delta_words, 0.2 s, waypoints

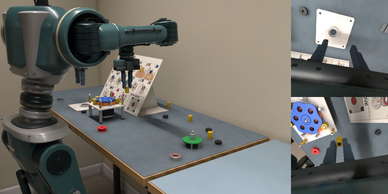R -84 295 1400, 0 100 0, 90 0 44, 17. L -343 323 1628, 0 100 0, -55 0 84, 56. Base. Camera 455, 0 24 97, 100 0 0

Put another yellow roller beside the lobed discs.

R left 37 away 22 cw 2 close 6 L right 0 B500500500
